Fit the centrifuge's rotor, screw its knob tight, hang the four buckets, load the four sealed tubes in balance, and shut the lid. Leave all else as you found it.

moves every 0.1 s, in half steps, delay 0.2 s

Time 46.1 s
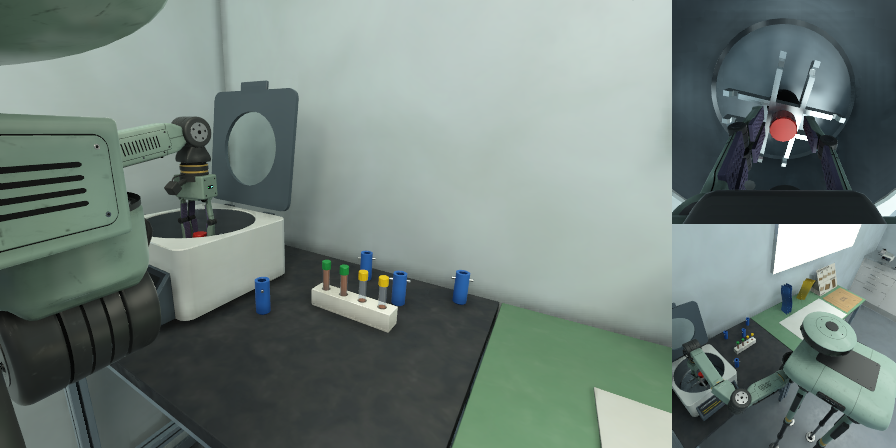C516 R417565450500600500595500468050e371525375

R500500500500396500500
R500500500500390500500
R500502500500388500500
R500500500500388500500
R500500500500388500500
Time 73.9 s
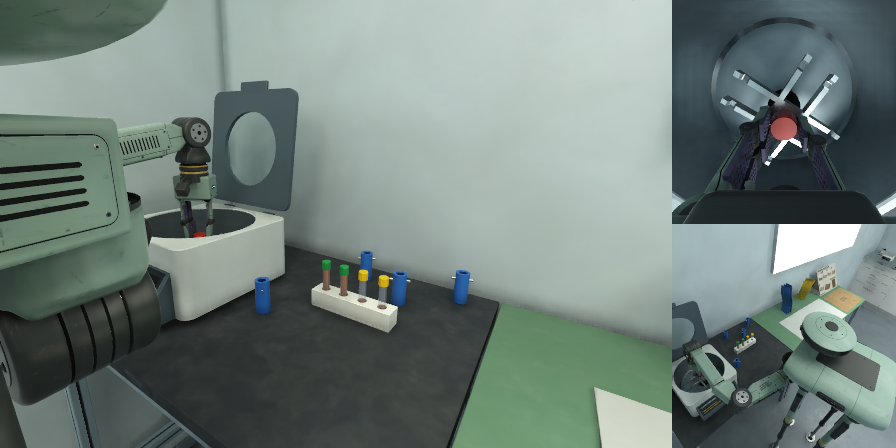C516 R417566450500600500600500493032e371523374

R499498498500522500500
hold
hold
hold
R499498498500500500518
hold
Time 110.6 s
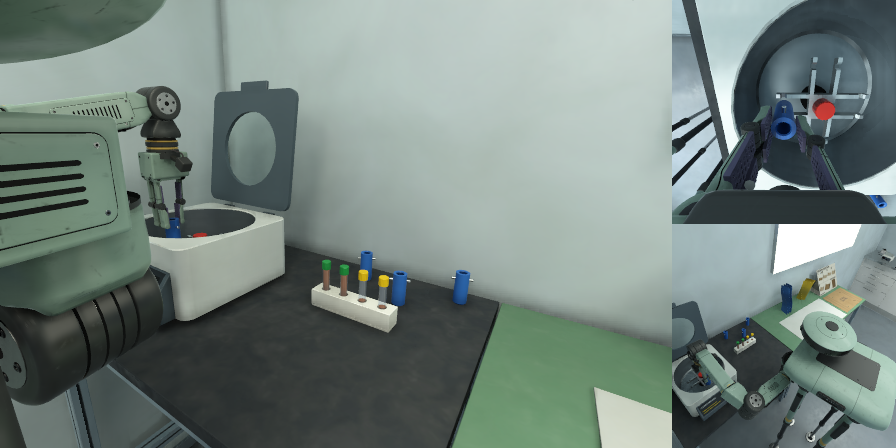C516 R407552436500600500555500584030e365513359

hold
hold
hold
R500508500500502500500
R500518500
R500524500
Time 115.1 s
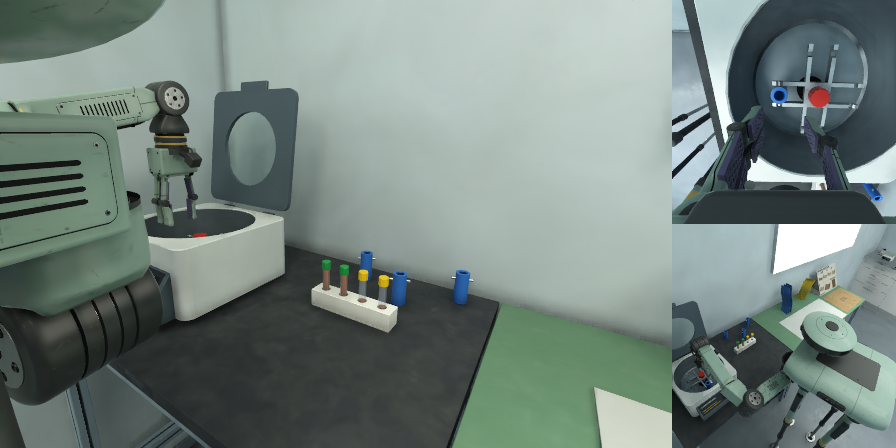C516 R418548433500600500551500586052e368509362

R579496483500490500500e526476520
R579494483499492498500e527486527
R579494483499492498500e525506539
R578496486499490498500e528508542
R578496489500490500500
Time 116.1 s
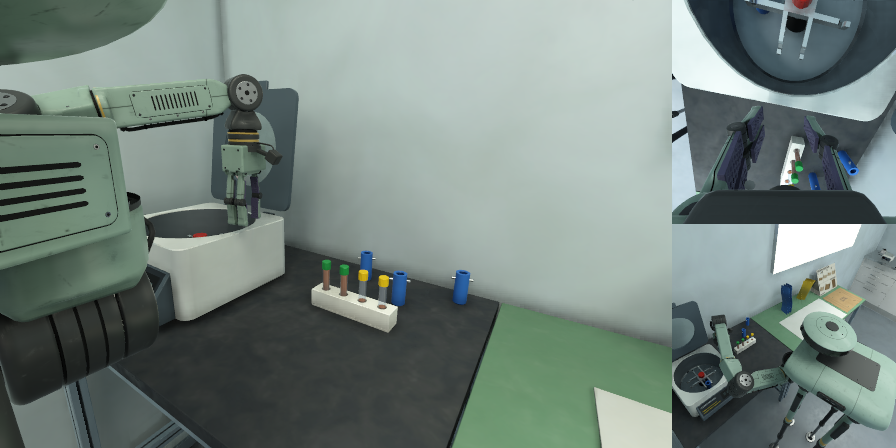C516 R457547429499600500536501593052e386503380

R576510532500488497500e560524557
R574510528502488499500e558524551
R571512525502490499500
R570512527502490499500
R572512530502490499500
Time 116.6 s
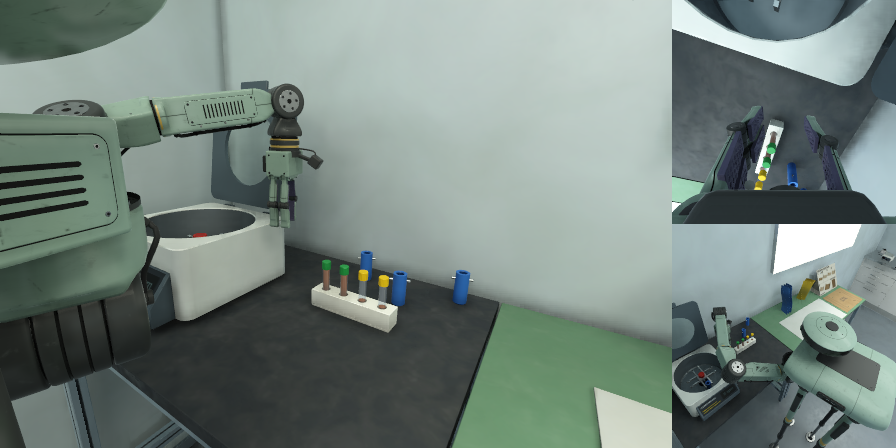C516 R477550437500600500527500596052e402506393

R573508531500490500500
R570506531500488500500
R570508531502488499500
R570510531502490499500
R573512531503490500500
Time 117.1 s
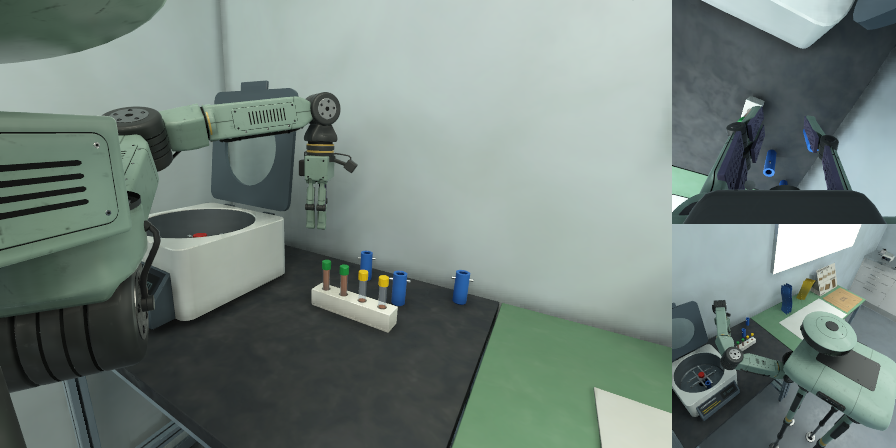C516 R495552444500600499517501599052e421508400

R572514530503490500500
R567520526502490499500
R558530525502490499500
R549544523
R539552517
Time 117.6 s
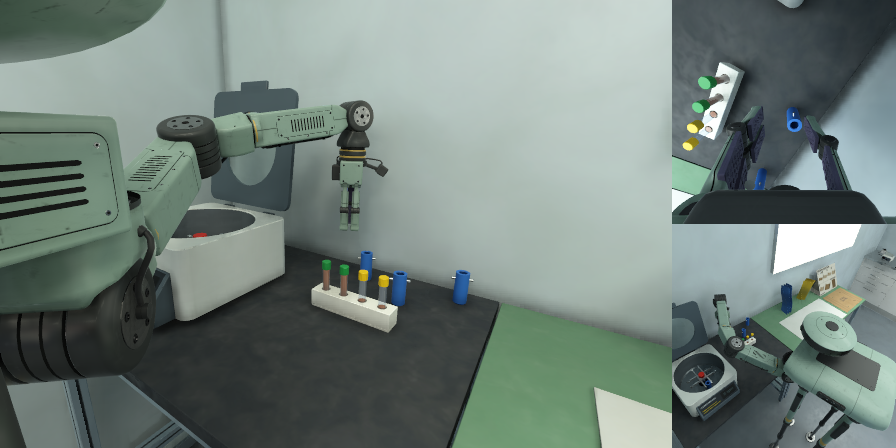C516 R514556452500600499508501600052e441512404

R527550512
R518540506
R508524501
R503508500
hold
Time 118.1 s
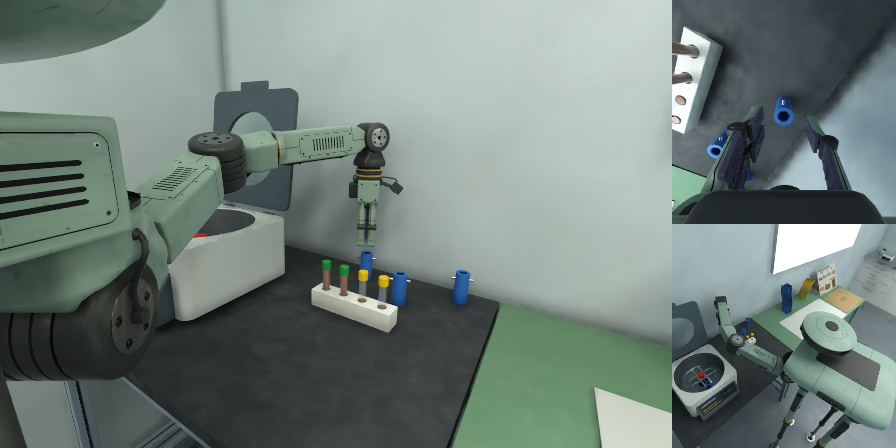C516 R522568455500600500506500600052e447517406

hold
hold
hold
R502516499500500500493
R504532499500498500500
R504542499
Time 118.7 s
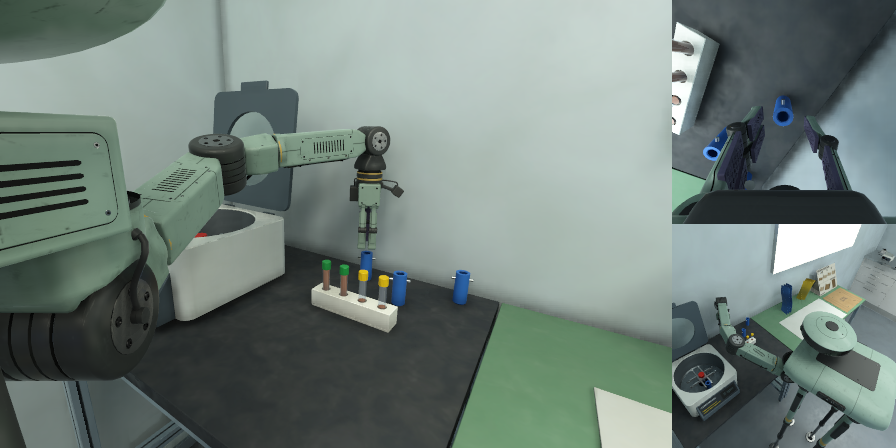C516 R522569455500600500506500600051e447518406

R502540499
R499524498
R500510500
hold
hold
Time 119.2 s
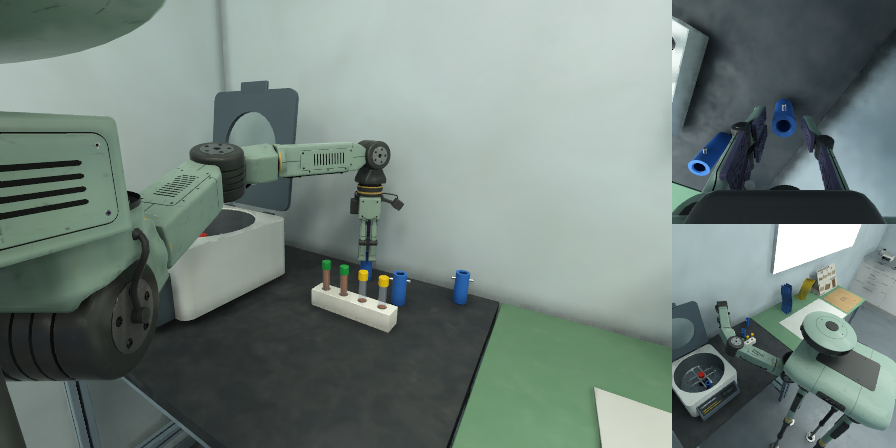C516 R522577455500600500505500600045e446521407

R498500501500500500460
R498500501500500500460
R498500501500500500460
R500500500500500500460
hold
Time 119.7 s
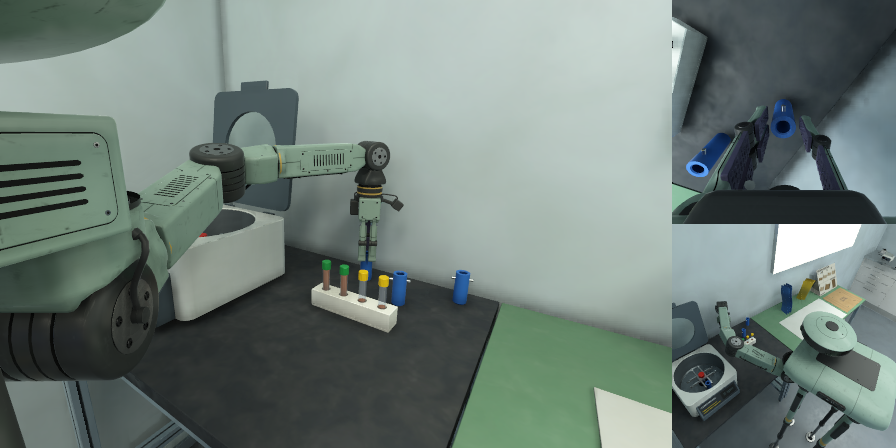C516 R522577455500600500505500600032e446521407

hold
R501484502
R501466502
R499444498
R495430494500498500500
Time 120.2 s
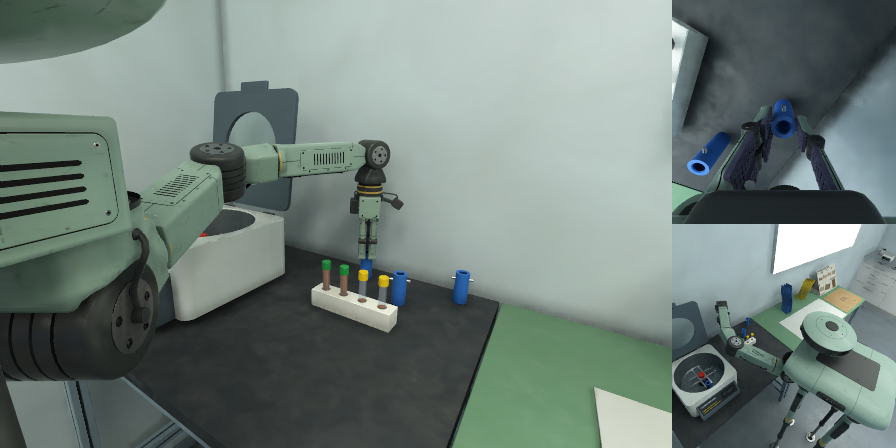C516 R522572455500600500505500600029e447520406

R491420489500488500500
R486420486500478500500
R479422483500472500500
R474426480500470500500
R467434475498472501500
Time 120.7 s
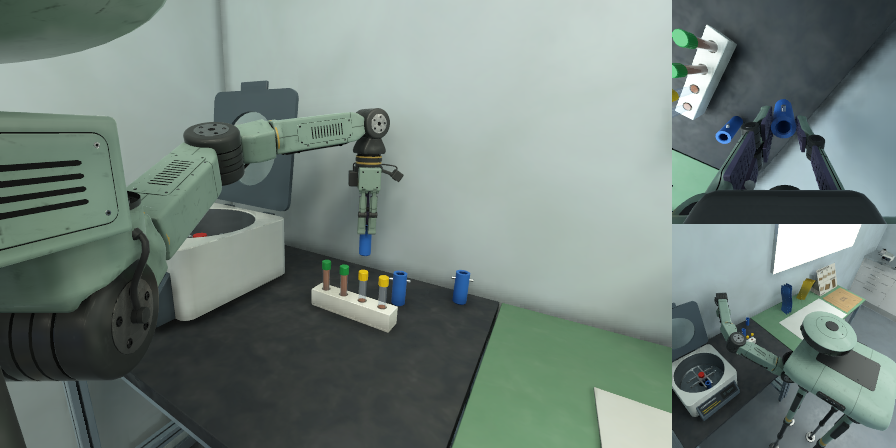C516 R520554452500600501492499600029e445510403

R459440471498474501500
R448450467498476501500
R440460466500478500500
R434462465500478500500e429486485
R433466467497480500500e433496487
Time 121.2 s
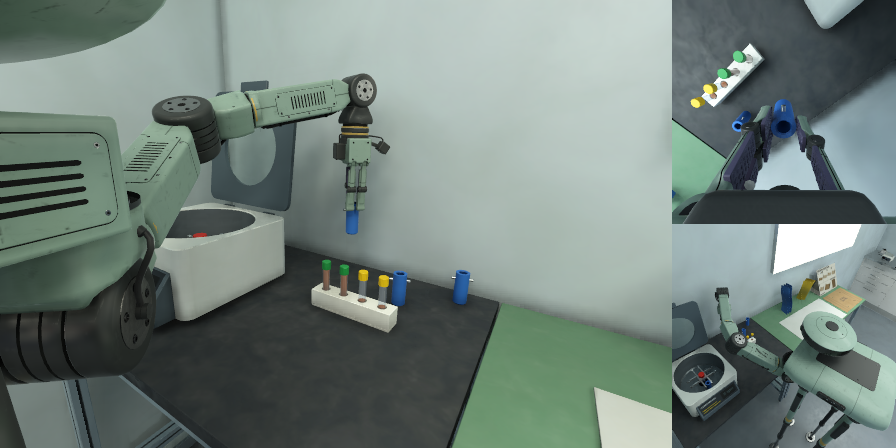C516 R508540445500600501469499595029e433501399

R430470469497478500500e432492482
R426476472498478501500
R424482471498480501500
R420488474498482501500
R419494478497482500500
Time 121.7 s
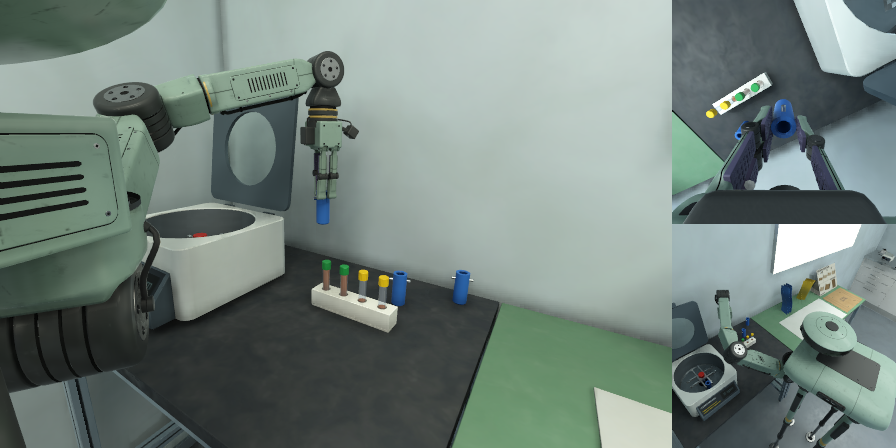C516 R487532436500600501450500587029e414498393

R422498482498482501500
R422498482498482501500
R419494482500482500500
R418492483500482500500
R419492488498482501500
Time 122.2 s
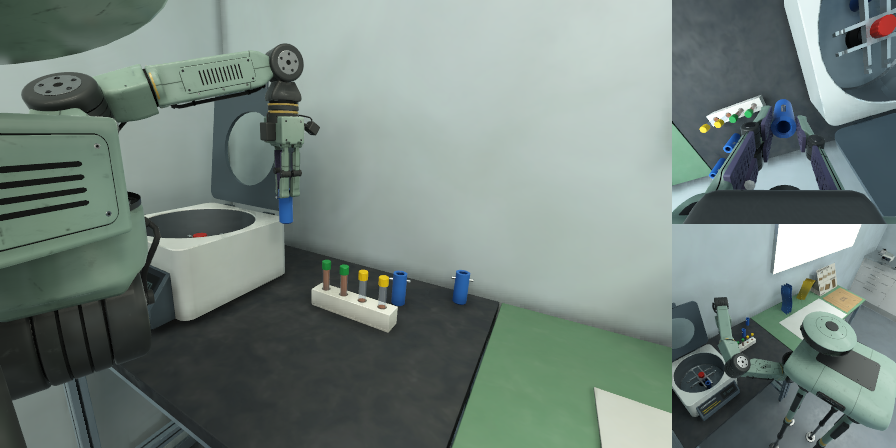C516 R469531431500600501438500578029e396497383

R420494499498484501500
R425496511498486501500e460518478
R427500524500488500500e470522488
R428500532500490500500
R427500537500492500500
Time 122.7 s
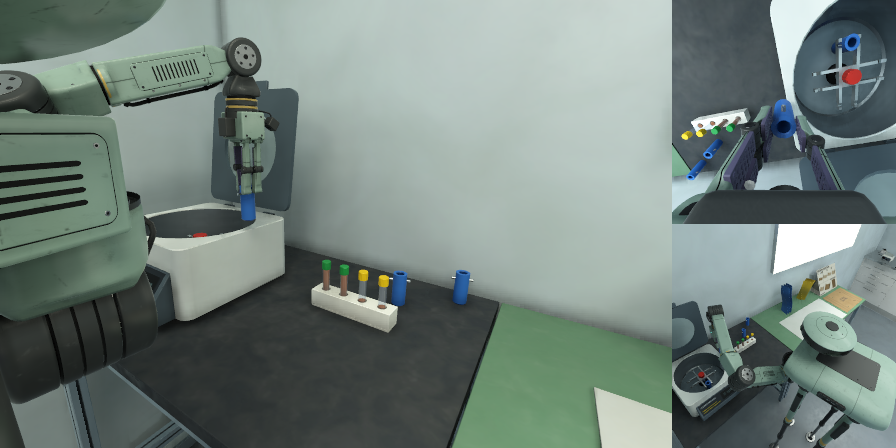C516 R447530433500600500427500568029e384500376

R427502540500492500500
R428506542500490500500
R431506542501490502500
R431504542501492502500
R430502543501492502500
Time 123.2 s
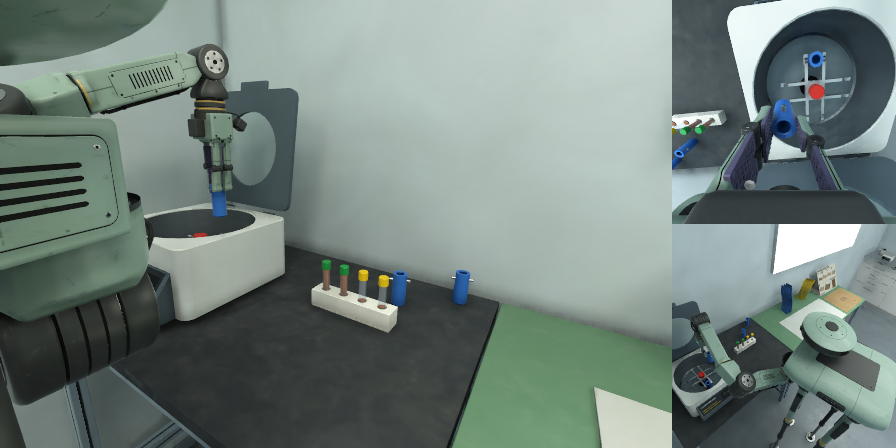C516 R430531442501600500422501563029e380503374

R428500544500492500500
R431500542501492502500
R439502538501492502500
R442508536501492502500
R452526530501494502500
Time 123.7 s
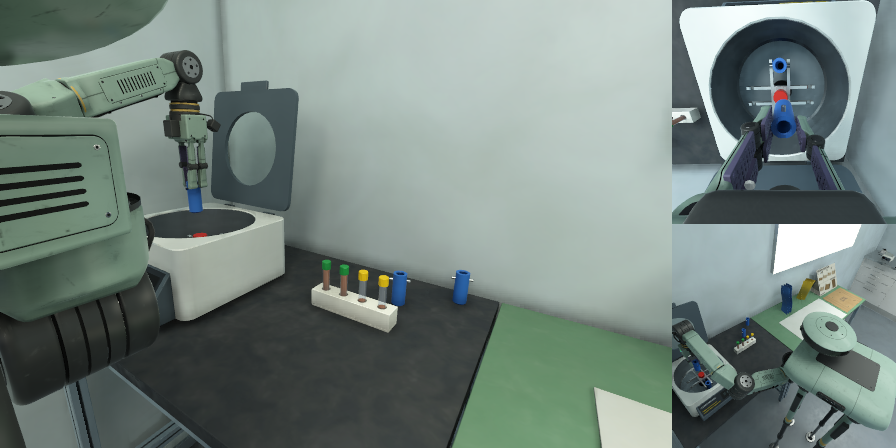C516 R412532453501600500418501557029e381505375

R463544524
R476562519
R484570515
R492562509
R497546502
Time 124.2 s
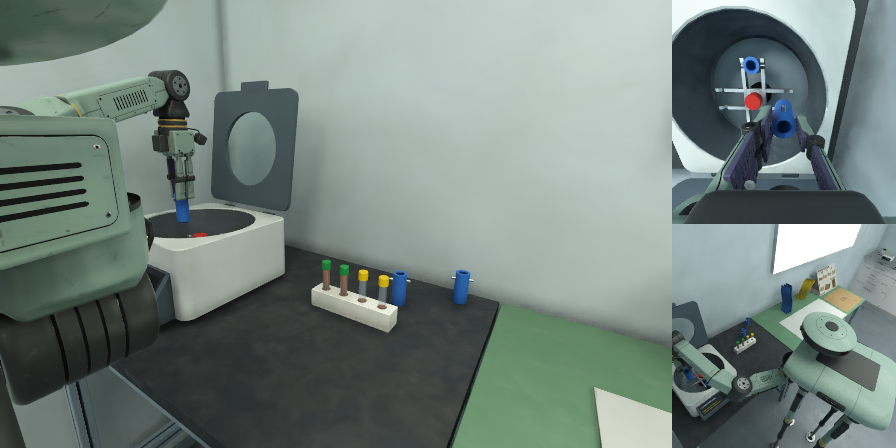C516 R403544459500600500416500555029e378511377

R500524500
R500508500
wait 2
R499502498
R499506498
R499508498
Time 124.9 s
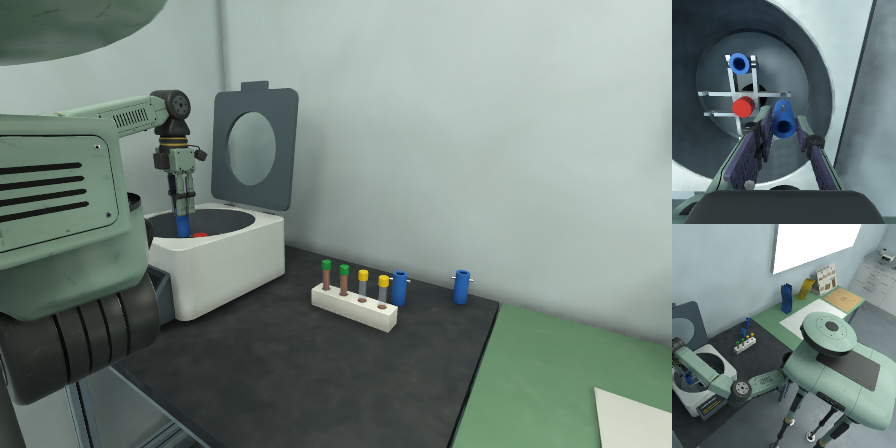C516 R402551460500600500416500555029e376514376

R502508499
R502508499
R500508497
R499504498
hold
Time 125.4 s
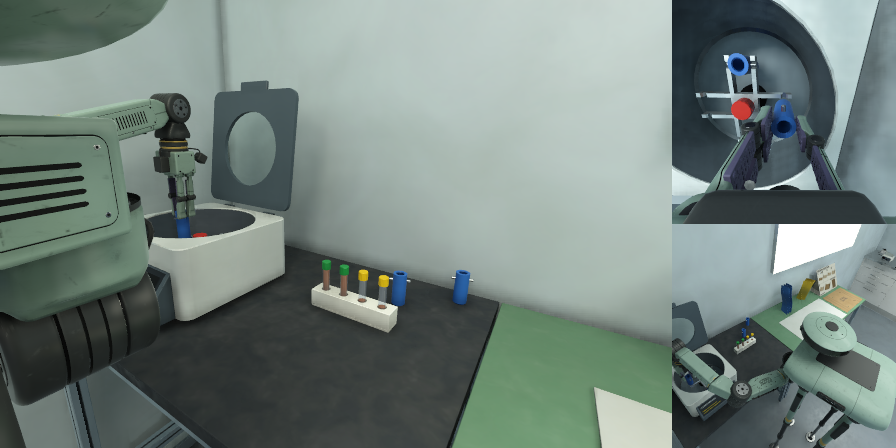C516 R402553459500600500416500555029e375515376

hold
hold
R501508502500502500500
R503518500500504500500
R501524502
R501522502
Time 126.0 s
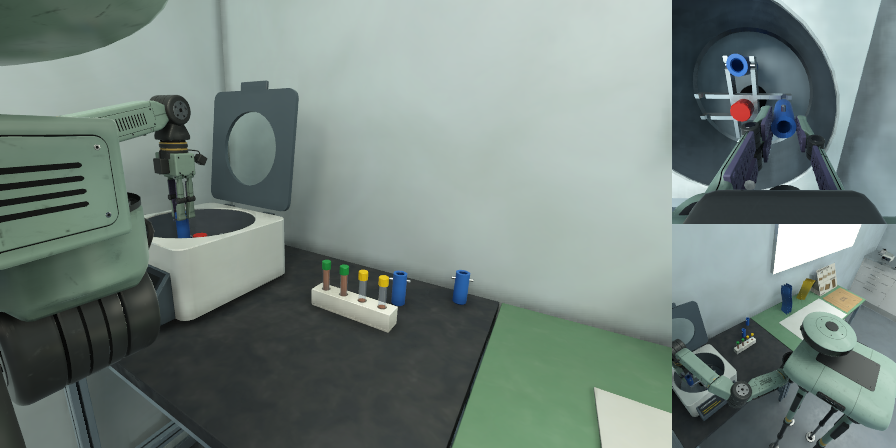C516 R402555459500600500417500556029e375516376

R501522502
R500522500
R500522500
R500520500
R500522500
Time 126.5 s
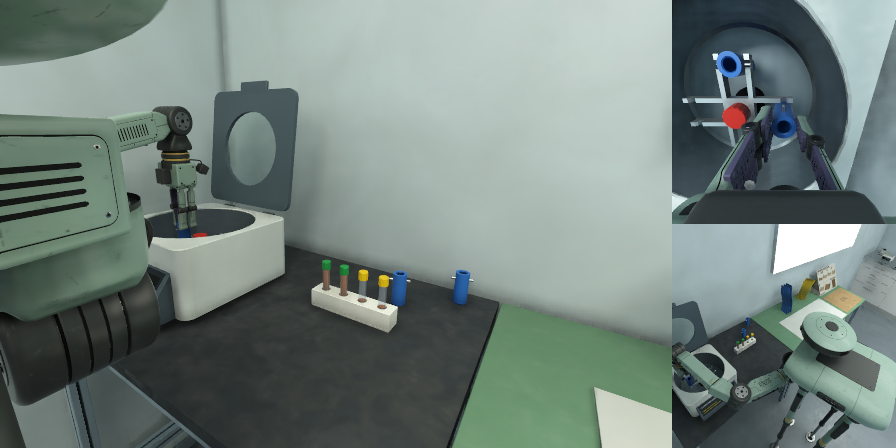C516 R402561460500600500417500556029e374519376

R499522498
R499514498
R500504500
hold
hold
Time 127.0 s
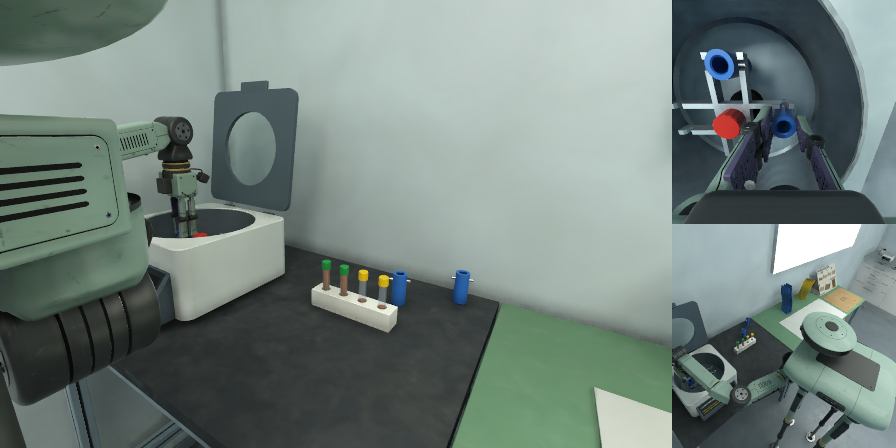C516 R402565459500600500417500556029e373521376

R498502501
R498506501
R500508500
R500506500
R499506498
hold
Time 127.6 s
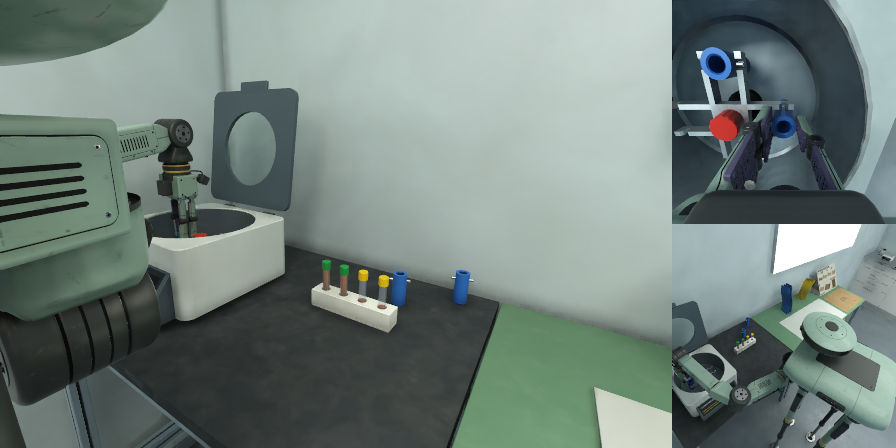C516 R402567460500600500417500556029e373522376

R502504499
hold
hold
R500504500500502500515
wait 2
R502504499
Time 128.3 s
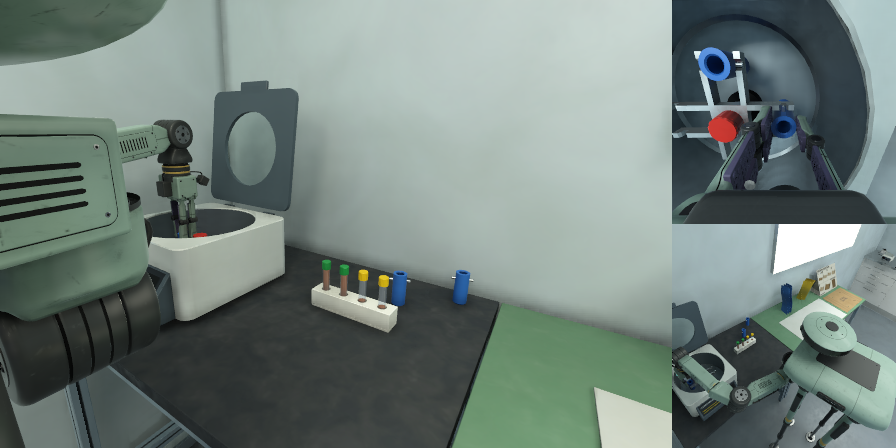C516 R402567460500600501418500557034e372522375

hold
hold
hold
hold
R500488500
R499470498
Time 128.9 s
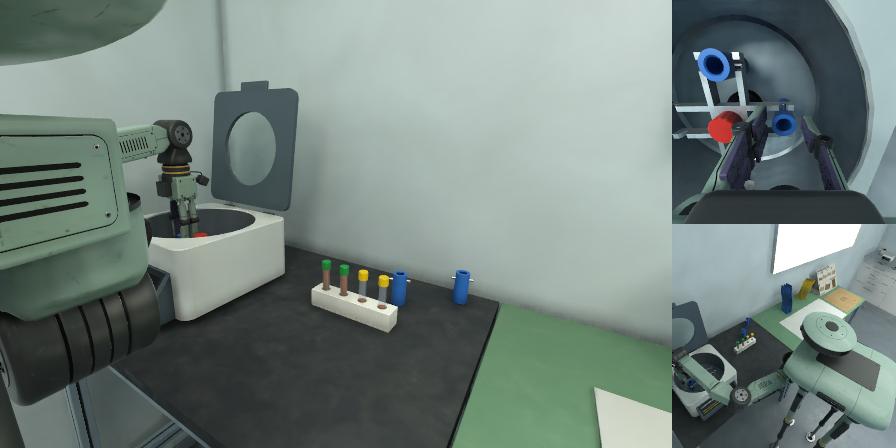C516 R402567459500600500418500557044e372522375

R499444498
R502430496
R510434490
R522444485498504501507
R535462477498510501500
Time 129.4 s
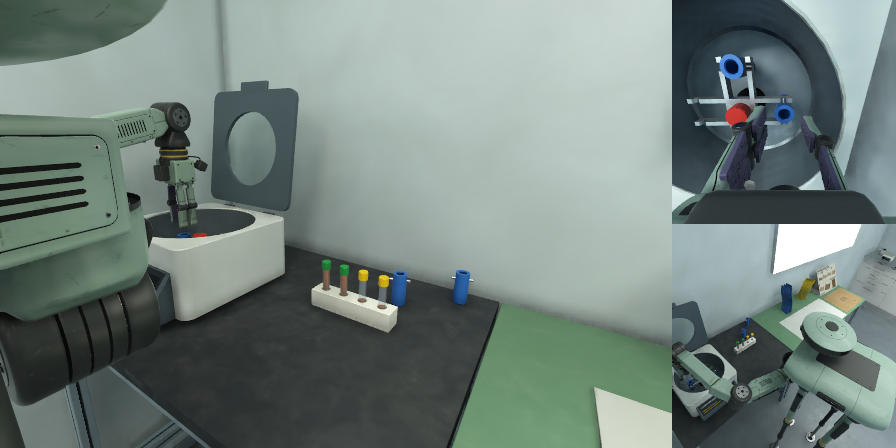C516 R403554458500600501418500557044e375516375

R550478470500514500500
R561490462500516500500
R567494459500516500500
R569496458499518498500
R566498458499518498500
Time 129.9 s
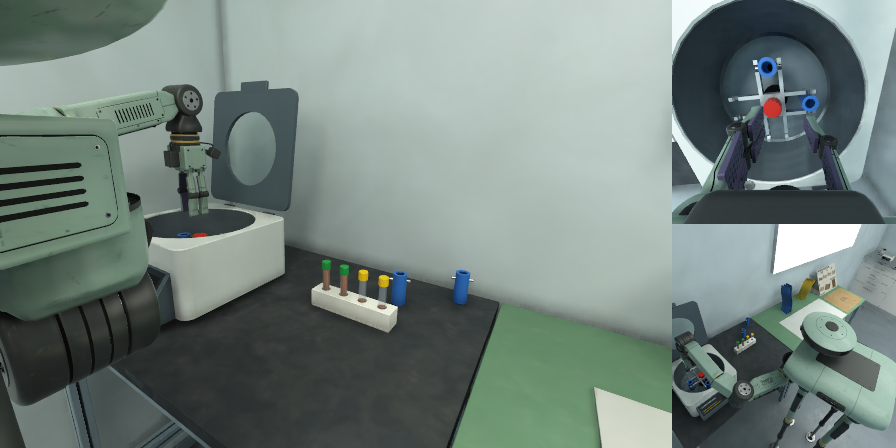C516 R416548450500600501425499566052e375512374

R565498456499516498500
R568498451499516498500
R567496452497518500500
R564494455499518498500
R566496455500518500500
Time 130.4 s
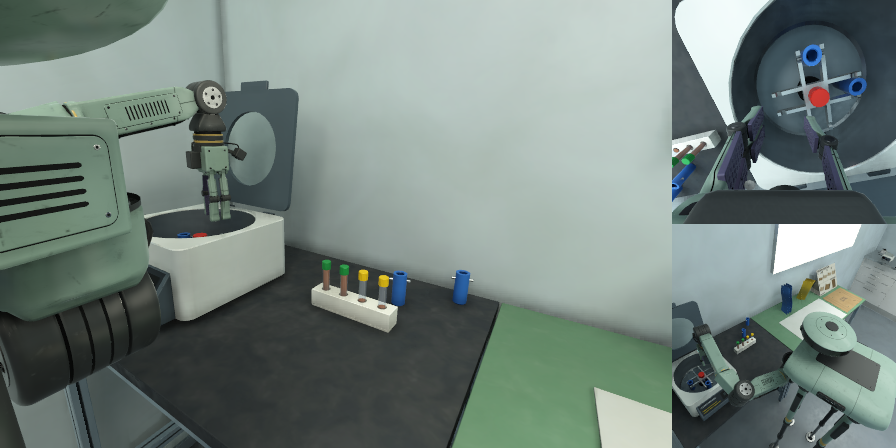C516 R435547437500600500438500578051e376511374

R566496455500516500500
R573498460499516498500
R572500468499518498500
R573502480499520498500
R576504486500522500500
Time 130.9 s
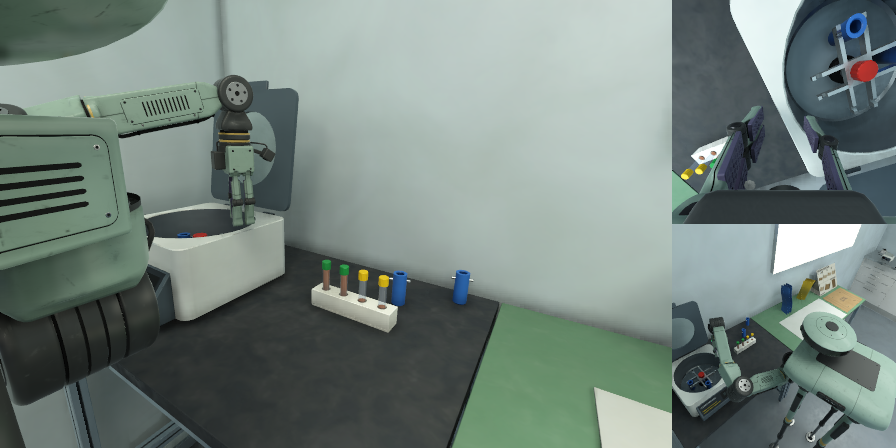C516 R453547427500600501451499587052e380509377

R576506493500522500500
R577508498499522498500
R581510499499522498500
R584510497500524500500
R582508497500524500500
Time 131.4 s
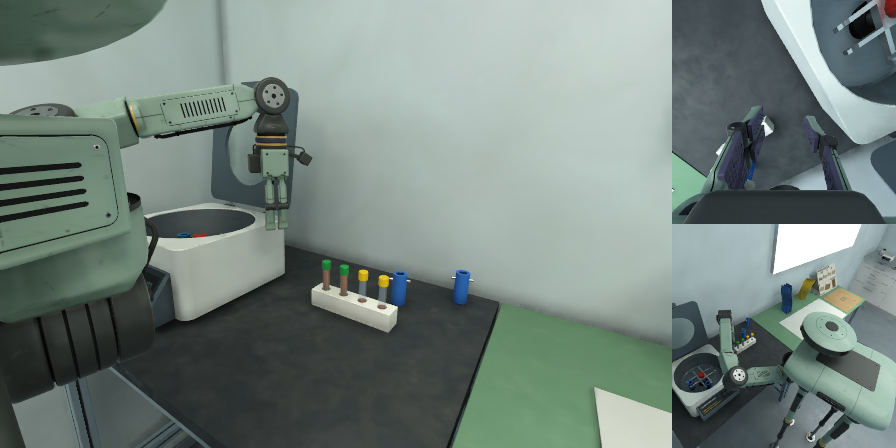C516 R472548426500600500467500595051e393508388

R580508498500522500500
R578510499502522499500
R577512498502522499500
R576510499500522497500
R575508502500522500500
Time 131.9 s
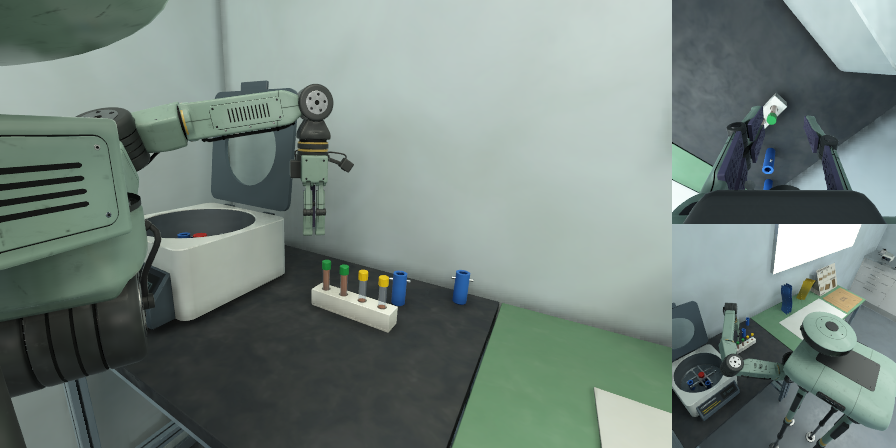C516 R493551425500600500488500599052e409508397

R577510500500524500500
R577512498502522499500
R576510496502522499500
R577510498502522499500
R577510498502522499500
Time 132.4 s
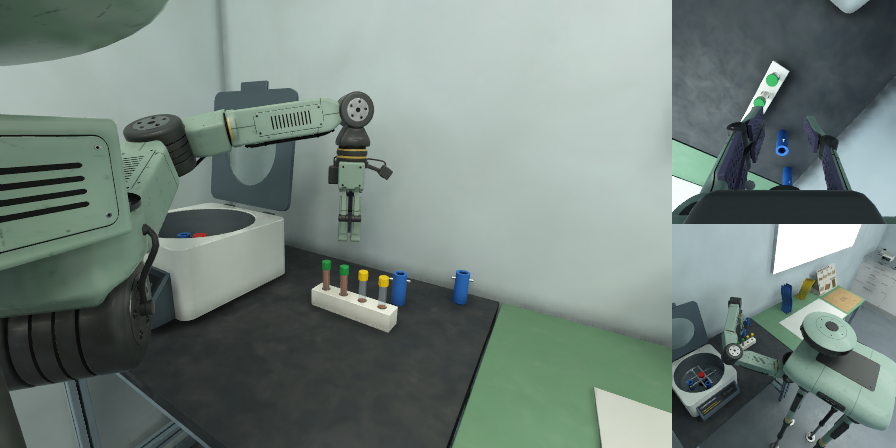C516 R515553425499600500510500599052e427510402

R574514497502522499500
R573520496499522498500
R566530496499518498500
R557548498502512499500
R544558501
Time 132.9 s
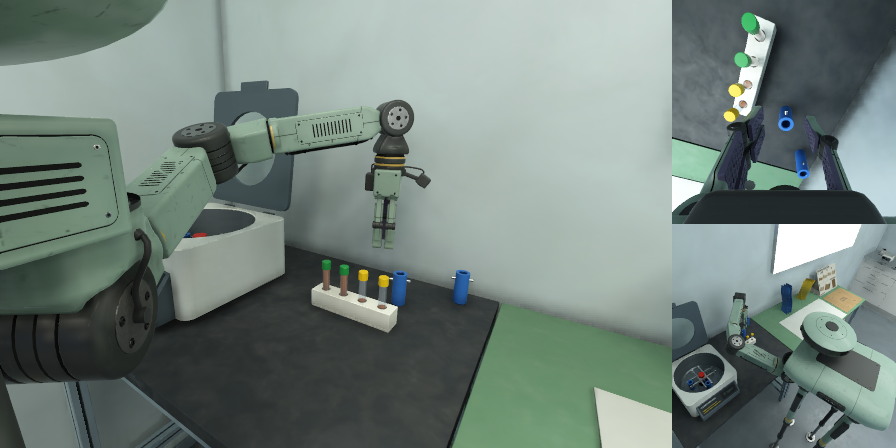C516 R532558424500600499527501596051e446514404

R527554499
R517540499
R509520498
hold
R500500500
